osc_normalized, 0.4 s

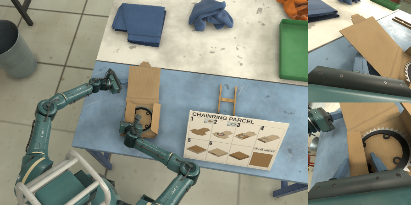R 491 73 27, 60 40 -69, 29 -92 -28, 64. L 701 178 24, 64 -58 -49, -67 -74 0, 0. Base. Camera 88 -315 1455, 35 20 -92, 39 -92 -5

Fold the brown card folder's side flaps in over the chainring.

[0.007, -0.026, -0.006, 0.019, 0.013, -0.010, -0.05, 0.000, 0.000, 0.000, 0.000, 0.000, 0.000, 1.00, 0.000, 0.000, 0.000]
